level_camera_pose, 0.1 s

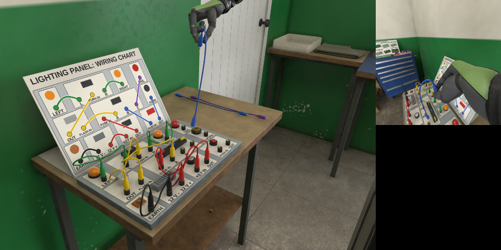R 41 175 874, -4 77 -64, -98 -16 -13, 0, tips 16 38 124, 15 60 126, 6 45 62, -10 43 55. Camera 1332, 0 47 88, 100 -1 0
R510544468496577436402484487000t500500500i500500500m500500500r500500500

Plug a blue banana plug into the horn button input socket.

R515545470506571430401494486000t501513495i502486496r500499500
